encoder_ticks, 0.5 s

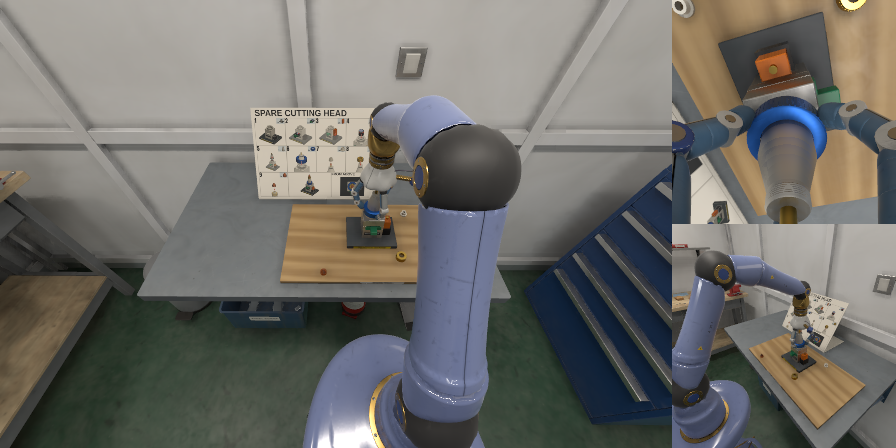R joints -3 22 -2 92 1 65 -131, 532 13 129, 0 0 -100, -66 75 0, 52, tips 0 -33 147, 32 18 146, -29 18 146. Torso joints 505. Base. Camera 18 147 646, 66 -3 -75, -5 -100 0
2013,2303,2025,3097,2057,2790,562,52,0,-33,147,32,18,146,-29,18,146,505,0,0,2048

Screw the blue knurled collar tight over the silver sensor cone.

1918,2307,1899,3100,2112,2794,1294,37,0,-20,143,17,8,141,-17,10,142,505,0,0,2048
